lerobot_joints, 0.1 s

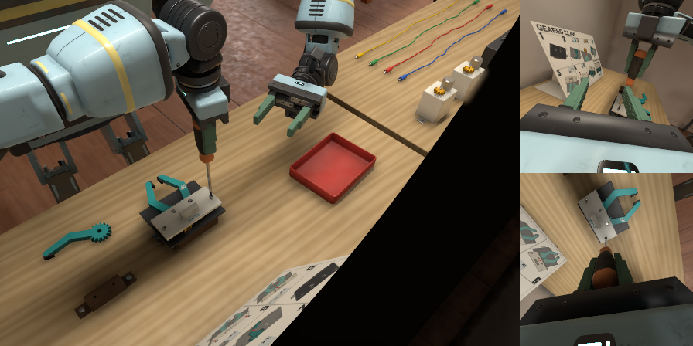R joints 122 -6 -88 91 -83 92 -163, 374 123 210, 0 0 -100, -99 16 0, 29. L joints -14 115 -11 123 -126 -56 12, 396 261 197, 42 -91 0, -91 -42 -1, 60. Torso joints 415. Base. Camera 838 -115 688, -53 42 -74, 60 80 2
{"right_j1.pos": 122.3, "right_j2.pos": -6.5, "right_j3.pos": -87.5, "right_j4.pos": 91.2, "right_j5.pos": -83.5, "right_j6.pos": 91.7, "right_j7.pos": -163.1, "right_grip.pos": 26, "left_j1.pos": -14.0, "left_j2.pos": 114.8, "left_j3.pos": -11.0, "left_j4.pos": 122.9, "left_j5.pos": -125.9, "left_j6.pos": -56.3, "left_j7.pos": 12.1, "left_grip.pos": 55, "t1.pos": 415.3, "forward.pos": 0.0, "left.pos": 0.0, "turn_left.pos": 0.0}

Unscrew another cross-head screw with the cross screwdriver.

{"right_j1.pos": 122.6, "right_j2.pos": -6.6, "right_j3.pos": -87.2, "right_j4.pos": 91.0, "right_j5.pos": -83.3, "right_j6.pos": 92.0, "right_j7.pos": -163.2, "right_grip.pos": 0, "left_j1.pos": -14.1, "left_j2.pos": 114.8, "left_j3.pos": -11.0, "left_j4.pos": 122.9, "left_j5.pos": -125.9, "left_j6.pos": -56.3, "left_j7.pos": 12.0, "left_grip.pos": 55, "t1.pos": 415.4, "forward.pos": -0.1, "left.pos": 0.0, "turn_left.pos": 0.0}
